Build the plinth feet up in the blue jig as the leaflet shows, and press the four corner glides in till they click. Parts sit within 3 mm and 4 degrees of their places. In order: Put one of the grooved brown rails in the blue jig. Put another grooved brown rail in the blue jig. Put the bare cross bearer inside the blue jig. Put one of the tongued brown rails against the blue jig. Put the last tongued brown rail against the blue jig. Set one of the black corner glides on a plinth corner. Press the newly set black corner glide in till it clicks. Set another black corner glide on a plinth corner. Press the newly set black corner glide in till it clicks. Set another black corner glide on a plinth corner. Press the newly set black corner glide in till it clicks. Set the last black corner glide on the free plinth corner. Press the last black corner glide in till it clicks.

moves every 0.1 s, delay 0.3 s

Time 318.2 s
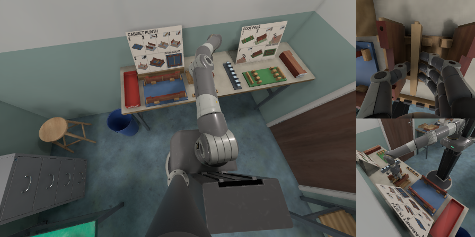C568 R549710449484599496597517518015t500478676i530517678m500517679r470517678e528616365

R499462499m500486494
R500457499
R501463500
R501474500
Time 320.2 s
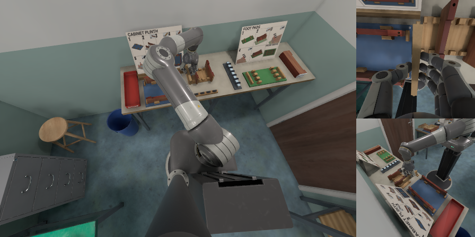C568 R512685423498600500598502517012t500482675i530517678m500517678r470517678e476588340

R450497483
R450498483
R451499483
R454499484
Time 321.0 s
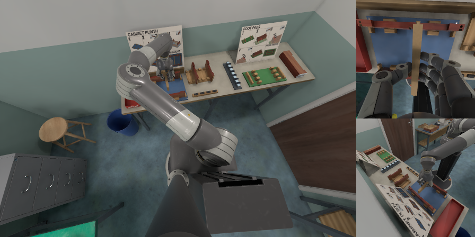C568 R469686409498600499598502518012t500482675i530517678m500517678r470517678e457589318

R500511499
Rt500523490
hold
R501499500
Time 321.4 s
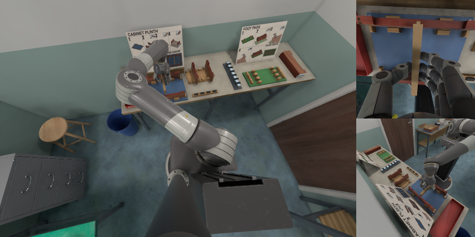C568 R468693408498600499598502518012t500482675i530517678m500517678r470517678e455593318

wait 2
R501500500
R501501500
R501504500
R500507500
R500509500
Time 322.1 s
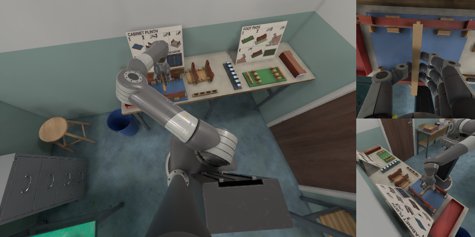C568 R468693408498600499598503518012t500482675i530517678m500517678r470517678e455593318

R501509500
hold
R500501500
hold
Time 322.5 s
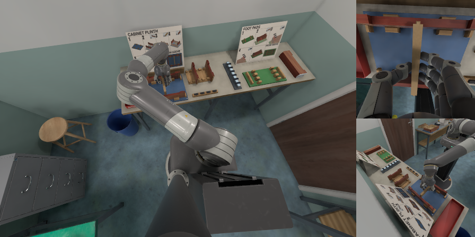C568 R468697408498600499598503517012t500482675i530517678m500517678r470517678e455595319

hold
R500506500499500501500
R500513499499499502500
R500519500
R499522500
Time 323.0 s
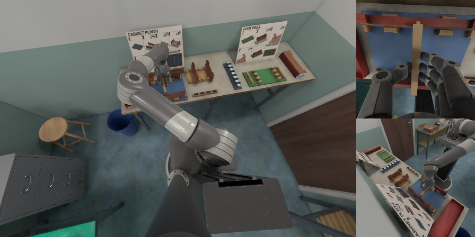C568 R468699408497600498598504518012t500482675i530517678m500517678r470517678e455596320

R499521499e498516502
R500517500500500500500
R500511500
R500506500t500517493i500487495m500489496r500488496
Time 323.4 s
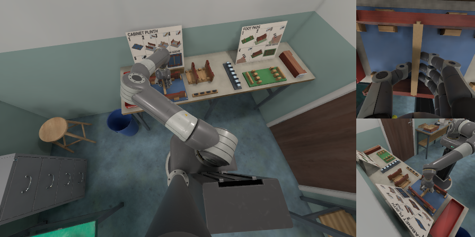C568 R468707408496600498598504518012t500482675i530517678m500517678r470517678e455601322

Rt500506498i500495499m500496499r500496499
Rt500499500i500501500m500501500r500501500
Rt500498500i500502500m500502500r500502500
Rt500497500i500503500m500503500r500503500
